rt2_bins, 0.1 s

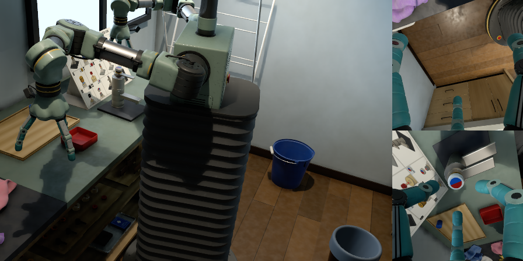R 432 -372 1063, 0 0 -100, -31 95 0, 60, tips 0 -38 146, 33 19 146, -33 19 146. L 348 492 1138, 0 0 -100, 0 -100 0, 142, tips 0 82 147, 71 -41 147, -71 -41 147. Base. Camera -111 1419 1786, 8 -86 -50, -98 -15 11

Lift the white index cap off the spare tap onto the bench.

0 128 128 125 128 128 128 151 128 130 128 127 127 128 129 127 128 128 128 128 128 128 128 0 128 128 128 128 128 128 128 128 128 128 128 128
